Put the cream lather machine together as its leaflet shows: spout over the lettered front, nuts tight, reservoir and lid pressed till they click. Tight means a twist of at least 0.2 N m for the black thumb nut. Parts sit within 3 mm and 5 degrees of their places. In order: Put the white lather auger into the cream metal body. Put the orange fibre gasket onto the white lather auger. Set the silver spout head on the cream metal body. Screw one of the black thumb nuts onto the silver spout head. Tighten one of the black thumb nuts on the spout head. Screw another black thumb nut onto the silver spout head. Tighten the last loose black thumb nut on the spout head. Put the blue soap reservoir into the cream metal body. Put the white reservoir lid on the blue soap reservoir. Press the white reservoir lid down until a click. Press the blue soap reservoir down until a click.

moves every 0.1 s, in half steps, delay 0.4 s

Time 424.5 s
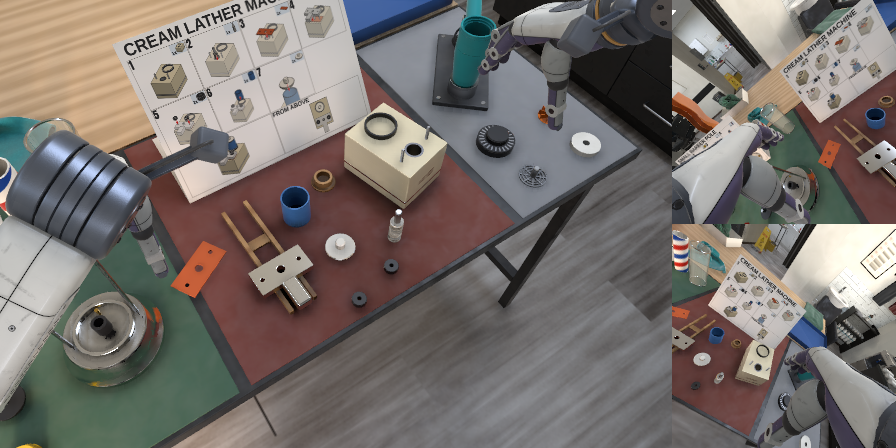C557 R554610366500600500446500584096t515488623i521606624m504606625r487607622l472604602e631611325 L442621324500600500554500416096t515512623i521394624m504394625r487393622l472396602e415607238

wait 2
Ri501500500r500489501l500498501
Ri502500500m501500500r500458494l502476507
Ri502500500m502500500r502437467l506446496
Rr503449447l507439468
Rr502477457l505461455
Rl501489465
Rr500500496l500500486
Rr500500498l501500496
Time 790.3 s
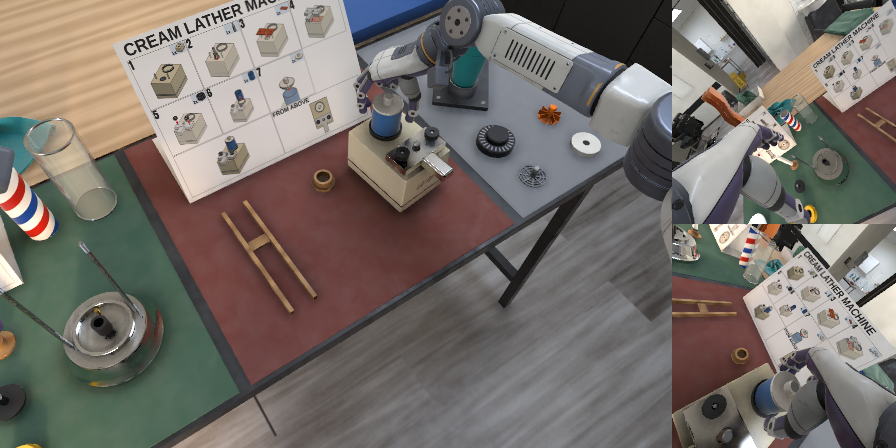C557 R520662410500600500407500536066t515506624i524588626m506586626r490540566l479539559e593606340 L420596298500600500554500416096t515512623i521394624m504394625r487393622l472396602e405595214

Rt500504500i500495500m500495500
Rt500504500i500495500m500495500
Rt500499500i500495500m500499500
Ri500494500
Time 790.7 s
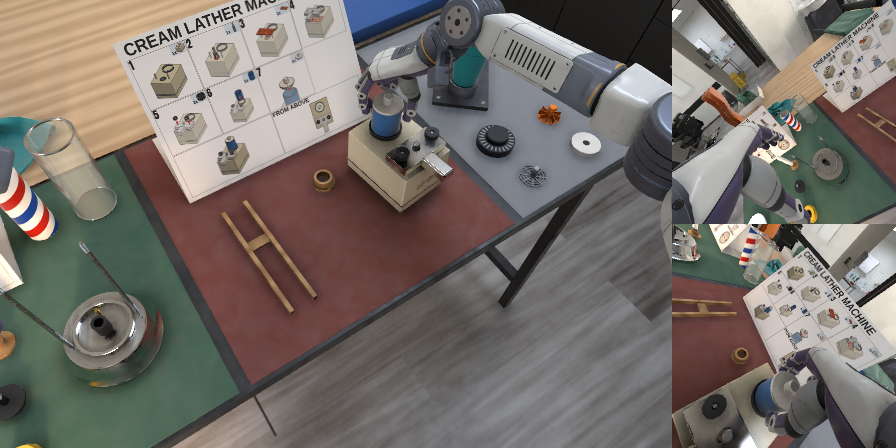C557 R520662410500600500407500536055t515511624i524582626m506580626r490540566l479539559e593606340 L420596298500600500554500416096t515512623i521394624m504394625r487393622l472396602e405595214

Rt500501500i500499500m500499500
Rt501517498i499494499m500492498r500500499l500500499
R503504499t502532493i498487497m499485495r500500497l500500497
R503506499t503541488i498480495m499480493l501500497
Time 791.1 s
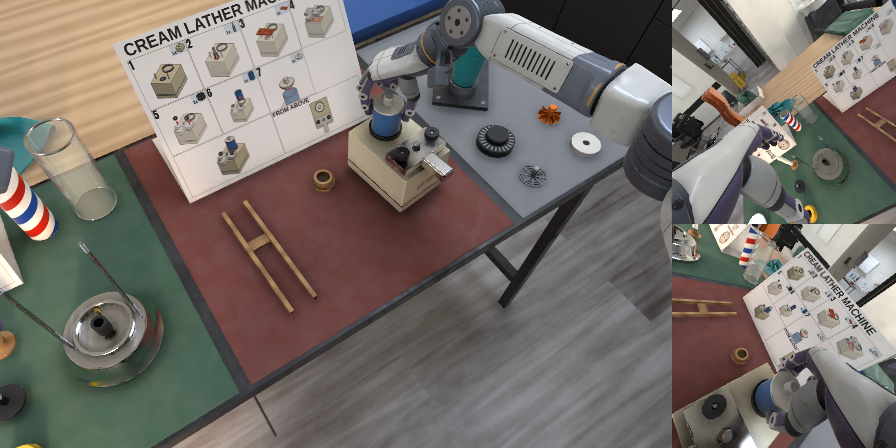C557 R520662410500600500407500536048t515513625i524577626m506576626r490540566l479539559e593606340 L420596298500600500554500416096t515512623i521394624m504394625r487393622l472396602e405595214

R500506500r500500497
R500510500t504540487i498478494m500478492r500500497l501501498
R500512500l501501498
R501512498r500500497l500500498
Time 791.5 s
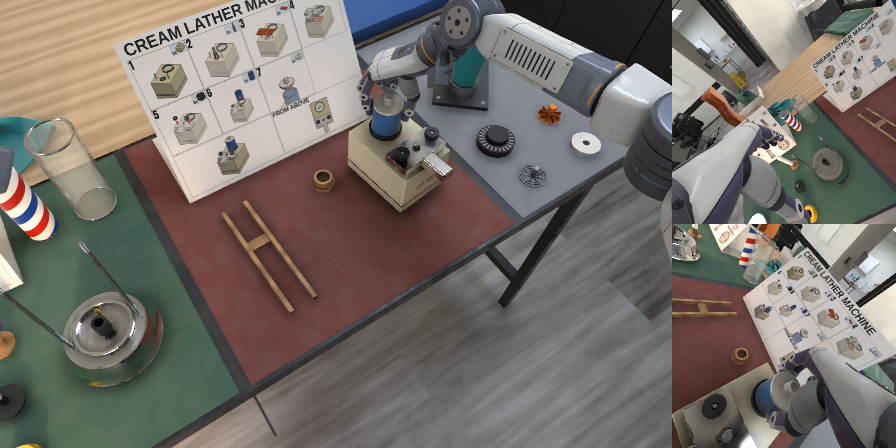C557 R520662410500600500407500536045t515515624i524575626m506575625r490540565l479539558e593606340 L420596298500600500554500416096t515512623i521394624m504394625r487393622l472396602e405595214

R501514498l500500498
R501516498r500501497l500500498
hold
R501518498m500479493r500501498l500501498
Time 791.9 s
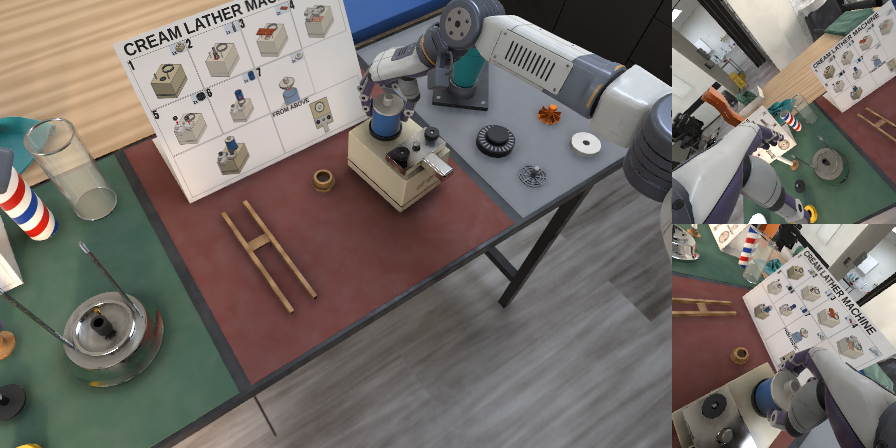C557 R520662411500600500407500536044t515516624i525575625m506575625r490540561l479539555e593607340 L420596298500600500554500416096t515512623i521394624m504394625r487393622l472396602e405595214

hold
hold
Rr500501499l500501499
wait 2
R501516498t504533491i497482496m499483495r499501499l500501500
R501514498t503524495i497487497m500487496
R499510497t503517497i498490498m500490497r499501499
R501508498t503513498i499492499m500492498
R501506498t502511499i499493499m500493499r500501500
R501504498t502509499i499495499m500494499
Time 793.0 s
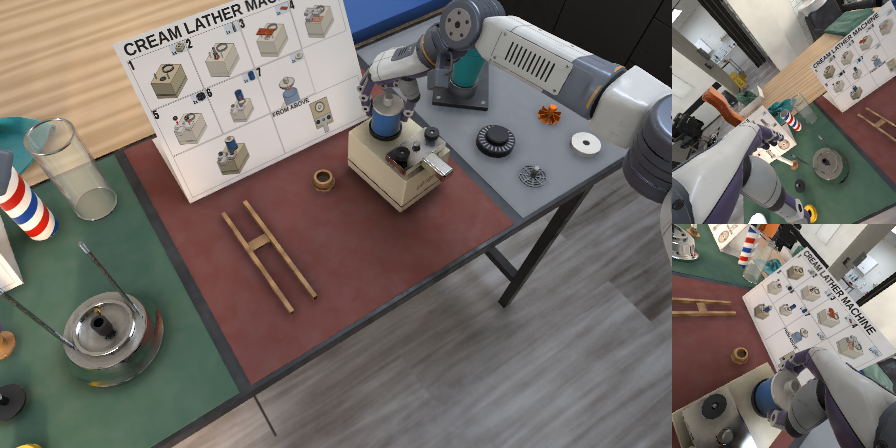C557 R520662411500600501407500537044t515516624i525575625m506575625r490542556l478542551e593607340 L420596297500600500554500416096t515512623i521394624m504394625r487393622l472396602e405595214

Rt502508499m500495499r500500501
R501502498t502507500i500496500l501499501
R501500498t501506500m500496499r500499502l501499502
R503500499r500499503l501499503
R503498499t501505500
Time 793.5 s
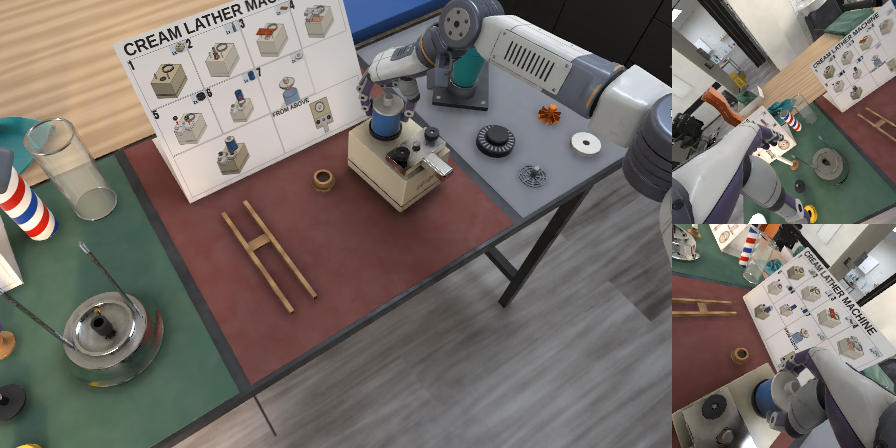C557 R520662411500600500407500536046t515514624i523576625m506575625r490543556l478542551e593607340 L420596298500600500554500416096t515512623i521394624m504394625r487393622l472396602e405595214

R501498498r500499502l500499502
R501496498i499496499r500499502
Rl500499501
R503494499l501500501
Rr500500501
Rt501504500
Rl500500501
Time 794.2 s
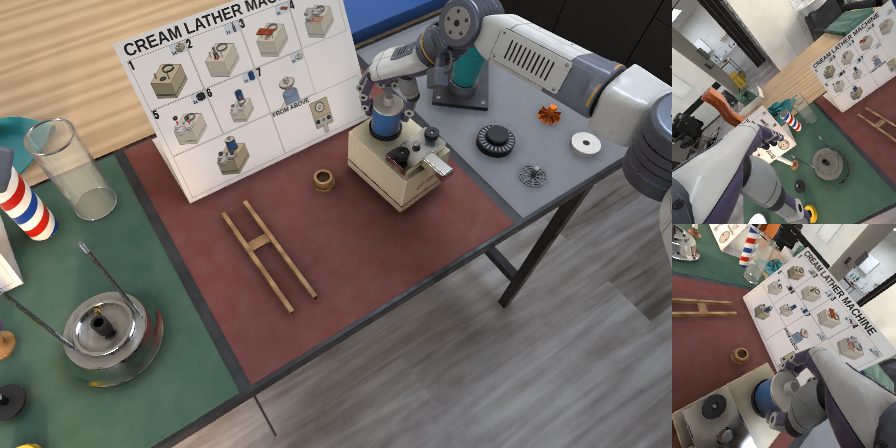C557 R520662411500600500407500536047t515514625i524576626m506576626r490541561l478540555e593606340 L420597298500600500554500416096t515512623i521394624m504394625r487393622l472396602e405595214

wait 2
R501494498t500502500i500498500m500498500
Rt500500499i500499500m500499500
Rt500498500i500502500m500502500
Rt500496500i500504500m500504500
Rt500490500i500511500m500512499r500500501
Rt500484500i500518500m500519499r500500502l500500502
Rt500487500l500499503
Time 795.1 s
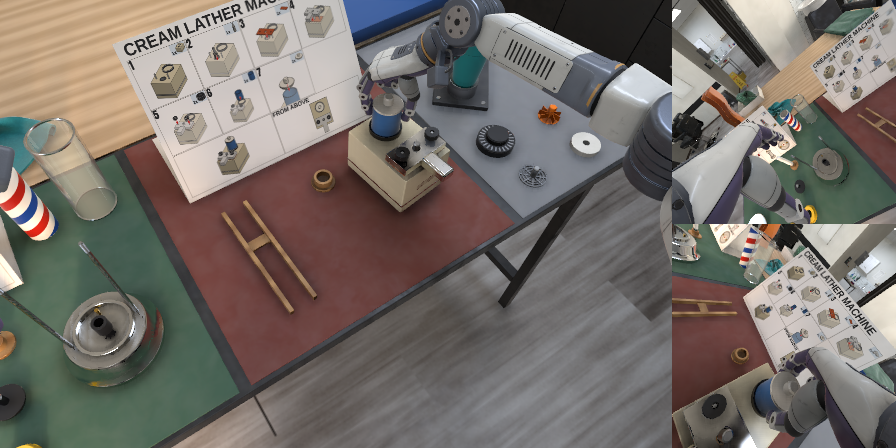C557 R520661410500600500407500536048t515514624i524577626m506577626r490541562l479540556e593606340 L420597298500600500554500416096t515512623i521394624m504394625r487393622l472396602e405595214

Rt500493500m500508500r500500502
Rr500500502
hold
Rr500499501
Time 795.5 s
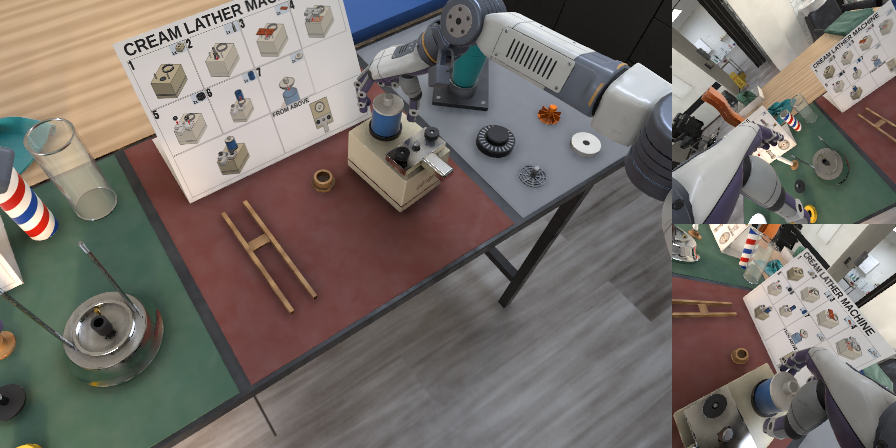C557 R521661410500600500407500536077t515501625i524592626m506592626r490541563l479540557e593606340 L420596298500600500554500416096t515512623i521394624m504394625r487393622l472396602e405595214

Rr500499501
Rl500500501
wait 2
R500486500t500491499i500509499m500510500
R500468500
R500448500
R502436496e505466498
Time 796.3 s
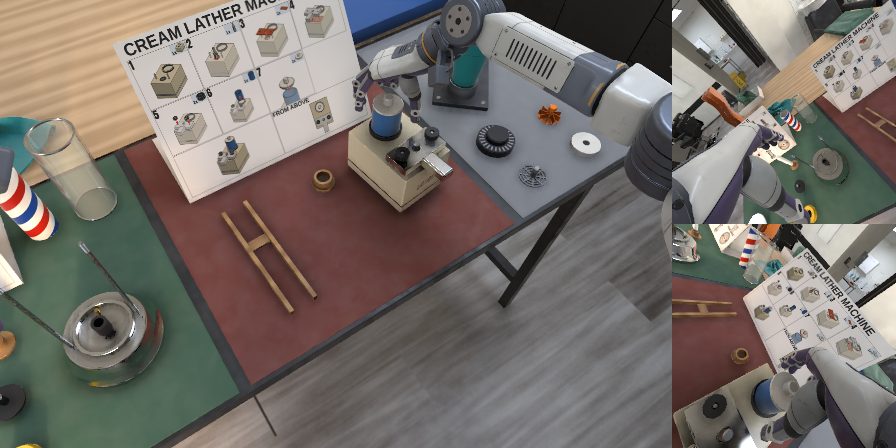C557 R520661410500600500407500536085t515497625i524597626m506597626r490540566l478539560e593606340 L420596298500600500554500416096t515512623i521394624m504394625r487393622l472396602e405595214

R501436489500504500500
R503440479500506500500t500499500
R506446469500510500500
R510452460500514500500
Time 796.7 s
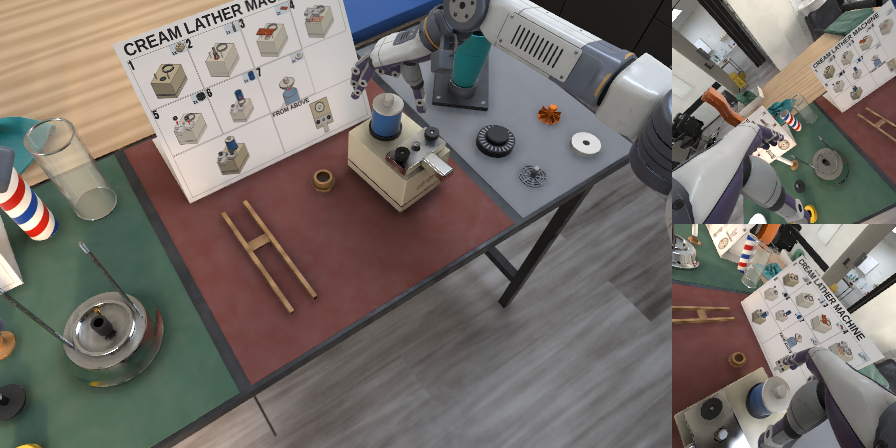C557 R520653410500600500407500536096t515489623i524605625m506606626r490540566l478539560e593604340 L420596298500600500554500416096t515512623i521394624m504394625r487393622l472396602e405595214

R510458452500516500500
R510462447500518500500e548468483
R508468442498518499500
R508474437498518499500
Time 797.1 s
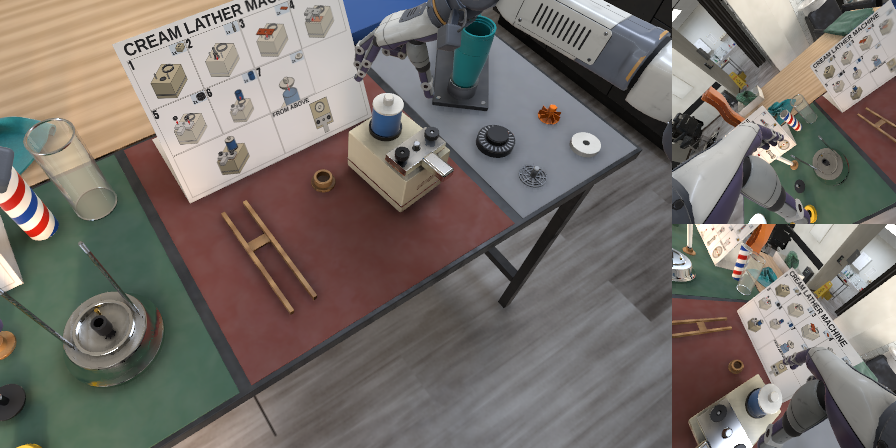C557 R521640405500600500409500542096t515487623i524605625m506607626r490540566l478539560e599596338 L420596298500600500554500416096t515512623i521394624m504394625r487393622l472396602e406595214

R508478437500518500500
R510478438499518502500
R507478444497516501500
R504482453498514499500
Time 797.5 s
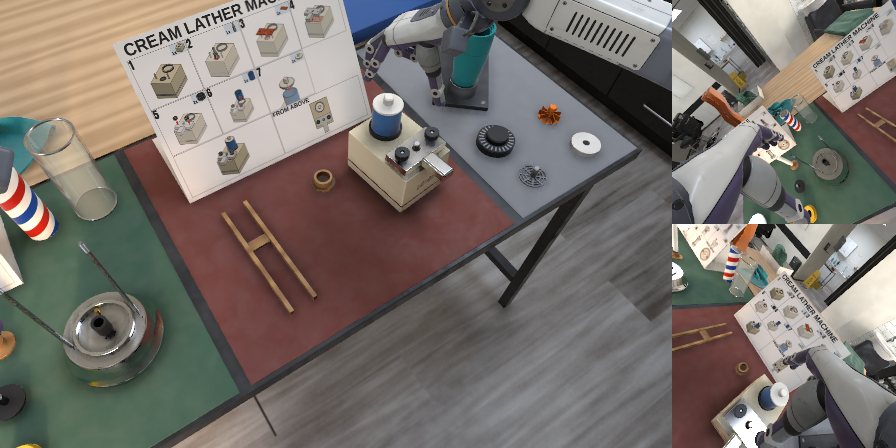C557 R523633395500600501415500552096t515488623i524605625m506607626r490540566l478539560e610590334 L420596298500600500554500416096t515512623i521394624m504394625r487393622l472396602e406595214

R501488465498510499500e511486492
R500492476500506500500
R501496489500504500500
R502498496
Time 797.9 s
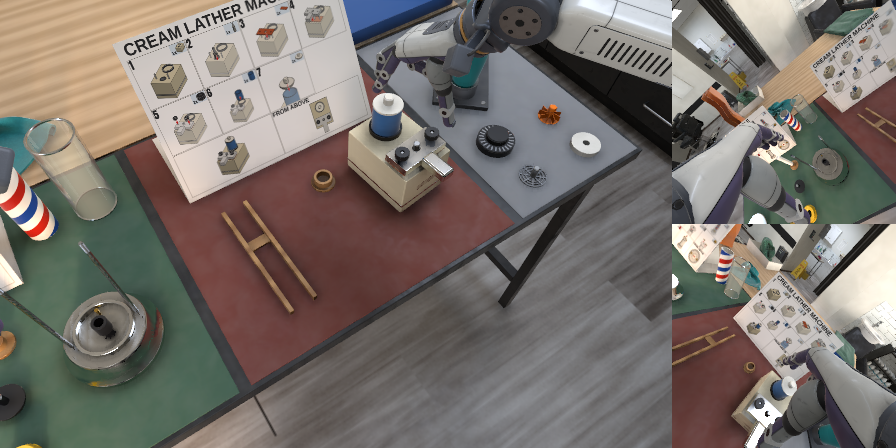C557 R525628380500600500423500564096t515488623i524604625m506607626r490540566l478539560e618588331 L420596298500600500554500416096t515512623i521394624m504394625r487393622l472396602e405595214

hold
hold
hold
hold
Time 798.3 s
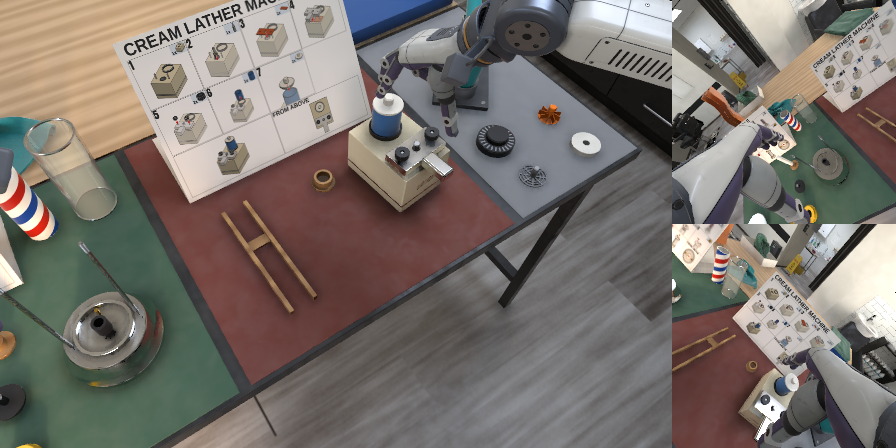C557 R526626376500600500426500568096t515488623i524604625m506607626r490540566l478539560e621586329 L420596298500600500554500416096t515512623i521394624m504394625r487393622l472396602e405595214

hold
hold
hold
hold
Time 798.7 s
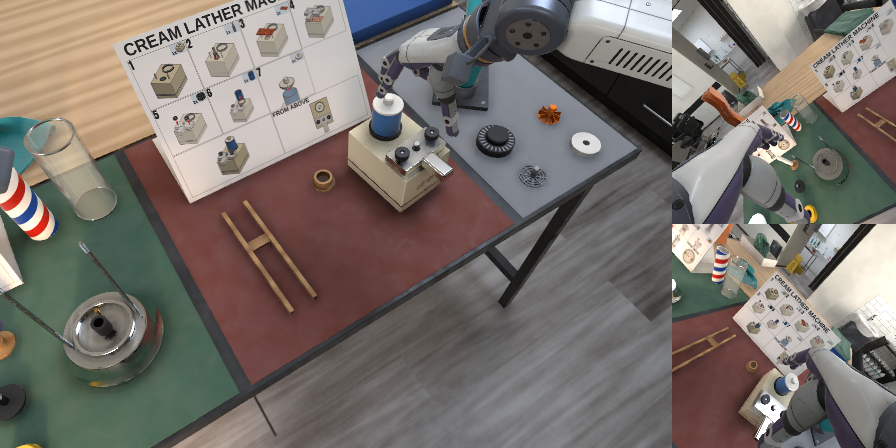C557 R526626376500600500426500568096t515488623i524604625m506607626r490540566l478539560e621586329 L420596298500600500554500416096t515512623i521394624m504394625r487393622l472396602e405595214

hold
hold
hold
hold
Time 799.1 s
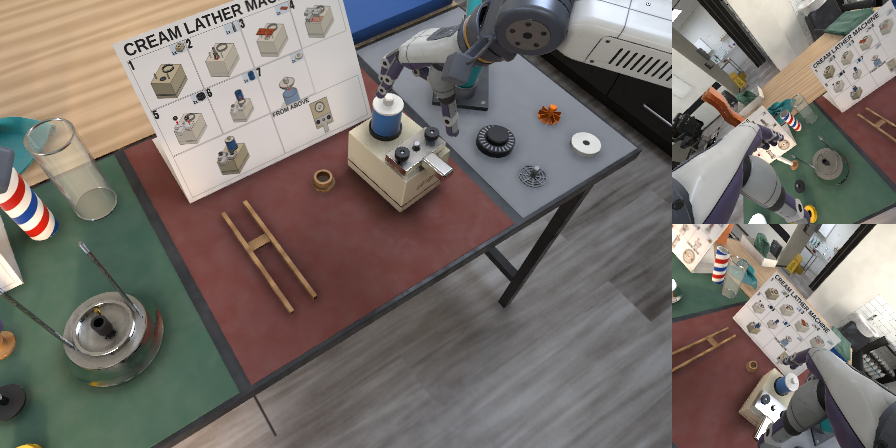C557 R526626376500600500426500568096t515488623i524604625m506607626r490540566l478539560e621586329 L420596298500600500554500416096t515512623i521394624m504394625r487393622l472396602e405595214

done
